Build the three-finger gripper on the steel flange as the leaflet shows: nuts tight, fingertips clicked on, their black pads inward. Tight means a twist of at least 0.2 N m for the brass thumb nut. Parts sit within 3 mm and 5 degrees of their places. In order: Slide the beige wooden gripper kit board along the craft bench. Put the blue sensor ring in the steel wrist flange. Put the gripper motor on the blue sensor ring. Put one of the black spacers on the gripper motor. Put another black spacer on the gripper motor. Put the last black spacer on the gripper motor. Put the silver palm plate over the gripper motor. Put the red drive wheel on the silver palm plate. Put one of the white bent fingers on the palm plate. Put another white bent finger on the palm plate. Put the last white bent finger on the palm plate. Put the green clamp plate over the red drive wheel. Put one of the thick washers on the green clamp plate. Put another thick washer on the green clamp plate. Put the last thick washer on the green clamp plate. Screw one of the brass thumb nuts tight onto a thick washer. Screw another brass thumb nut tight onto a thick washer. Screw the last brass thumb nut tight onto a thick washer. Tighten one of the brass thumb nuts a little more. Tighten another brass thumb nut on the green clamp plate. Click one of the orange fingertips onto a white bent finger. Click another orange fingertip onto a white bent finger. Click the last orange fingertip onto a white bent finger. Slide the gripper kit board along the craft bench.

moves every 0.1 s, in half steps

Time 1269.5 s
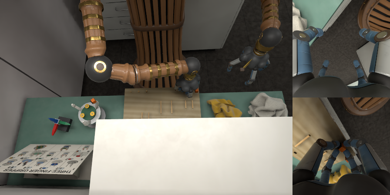C570 R531769359500600499598500520023t500480679i523500679m500523679r477500679e434662343 L613753380500600500400500502150t500585679i585500679m500416679r416500679e631688483

Rt500505500i496500500m500496500r505500500
Rt500501500i495500500m500498500r505500500
Rt500499500i495500500m500501500r505500500
R498492502i495500500m500500499r505500500
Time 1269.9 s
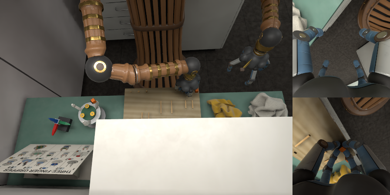C570 R531769359500600499598500520022t500481679i518500679m500522679r483500679e434662343 L613753380500600500400500502150t500585679i585500679m500416679r416500679e631688483

R498482502i500500499r505500500e503486494
R498470502t500505497i494500496m500493497r506500496e501480492
R498460502t500513493i483500490m500482491r517500489e499478492
R498464502t500515492i478500488m500479489r520500487
